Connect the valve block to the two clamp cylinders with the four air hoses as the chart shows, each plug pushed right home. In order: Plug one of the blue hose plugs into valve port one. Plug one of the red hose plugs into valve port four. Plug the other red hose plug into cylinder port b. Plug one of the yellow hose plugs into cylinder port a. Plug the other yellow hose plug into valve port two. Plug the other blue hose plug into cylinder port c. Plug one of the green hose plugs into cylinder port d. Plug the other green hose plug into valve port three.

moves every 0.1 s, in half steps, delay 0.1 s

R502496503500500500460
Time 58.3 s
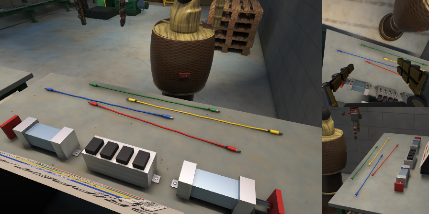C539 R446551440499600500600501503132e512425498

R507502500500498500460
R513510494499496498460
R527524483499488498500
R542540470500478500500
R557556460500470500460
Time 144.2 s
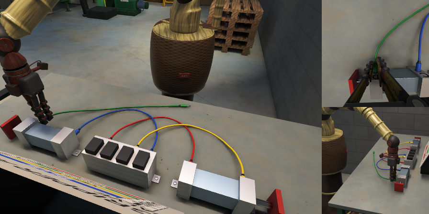C539 R395614378501600502595500469012e460495443

R490490475
R493490480
hold
hold
hold
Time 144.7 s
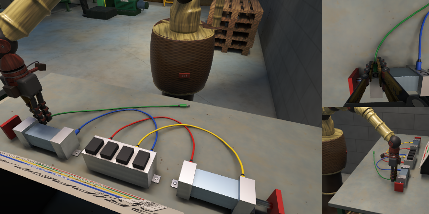C539 R394614377501600503595500469012e459498441

R497492492
R501494502
R502496506
R503496508
R503496508
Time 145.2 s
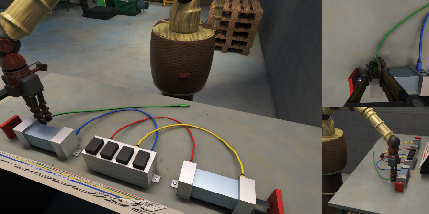C539 R394614377500600501595500469012e460495442

hold
R505496507
hold
hold
R502494503
R500492500500500500520
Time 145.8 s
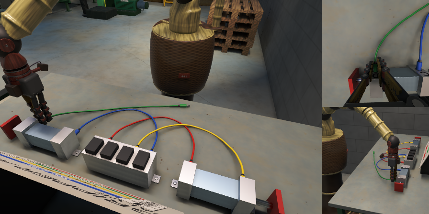C539 R394614377500600500595500469012e460493443

hold
hold
R500492500
hold
hold
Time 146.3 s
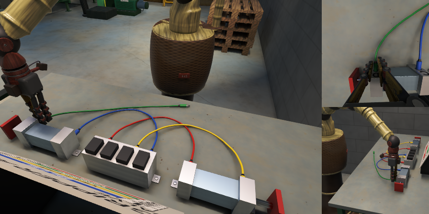C539 R394613377500600500595500469019e460494443

hold
hold
hold
hold
R503484505
R505470511
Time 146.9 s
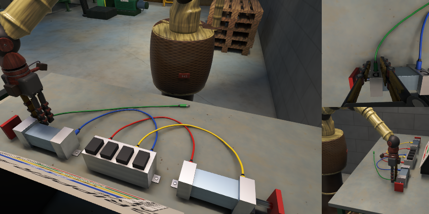C539 R394613377500600500595500469033e460494443

R515458531500492500500
R530456552500482500500
R564464555500468500500
R596478549500454500500
R617492537502450499500
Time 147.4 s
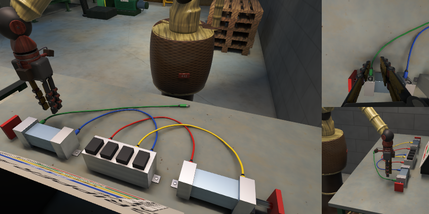C539 R404605386499600499599500486033e465479449

R621498529502452499500
R622500524502452499500
R622498527500452497500
R622496527500450497500
R623496528500450497500
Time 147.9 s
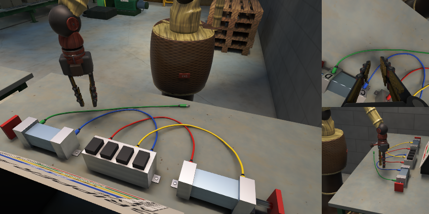C539 R435605393499600500595501530033e481463452

R625498527502450499500
R622498527500450500500
R621498525499450498500
R622498527500450497500
R622498527500450497500
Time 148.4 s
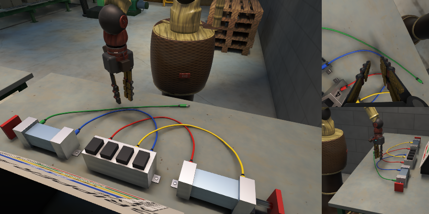C539 R467606400499600499571501570033e497453455

R622498527500450497500
R623498525502452499500
R623498525502452499500
R618500524500452497500
R609506523500452497500
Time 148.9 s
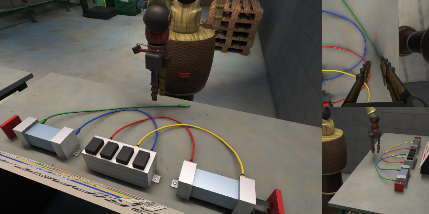C539 R500606406499600500533500594033e514447458

R593516520500458497500
R576528517500464497500
R552532512500474497500
R532528507499482498500
R515516504
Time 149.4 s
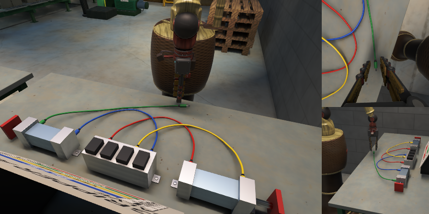C539 R520612410499600500501500600033e526449456

R507506503
hold
hold
hold
hold
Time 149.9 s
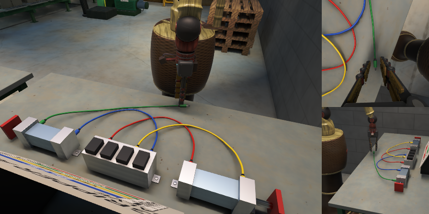C539 R522614411500600500499500600033e527450455

hold
R498498501
R496500501
hold
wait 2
R500506503
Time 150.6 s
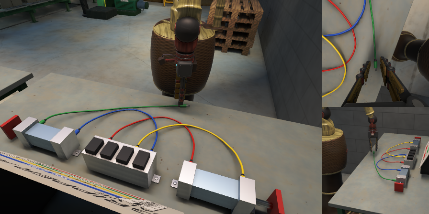C539 R521615410500600500499500600033e526450454

R500516503500500500491
R498526501
R499530498500502500500
R498524501
R500514503
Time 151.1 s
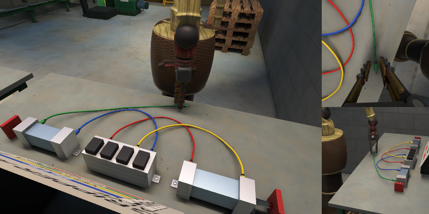C539 R521621410500600500500500600027e526454450

hold
hold
hold
R498498501499500498477
hold
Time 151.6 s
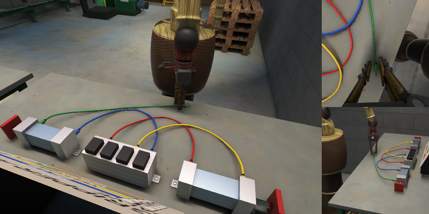C539 R521622410500600500500500600024e526456449

hold
hold
hold
hold
hold
